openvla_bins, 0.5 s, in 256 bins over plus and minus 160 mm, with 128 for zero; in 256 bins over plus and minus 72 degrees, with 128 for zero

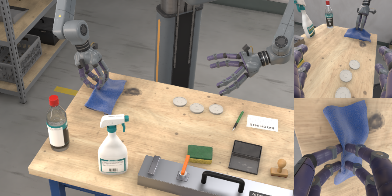R -211 -63 2056, 27 79 55, 91 -3 -42, 1, tips 22 -7 175, 22 14 176, -22 10 176, -22 -10 174. L 280 -93 1902, -93 33 15, -11 -65 75, 151, tips 22 88 176, 22 -88 176, -22 -88 176, -22 88 176. Camera 2252, 2 -76 -65

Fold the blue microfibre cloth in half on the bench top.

106 119 131 127 130 126 0 128 128 128 128 128 128 128 128 128 128 128 128 128 128 128 128 128 128 255 128 128 128 128 128 128 128 128 128 128 128 128
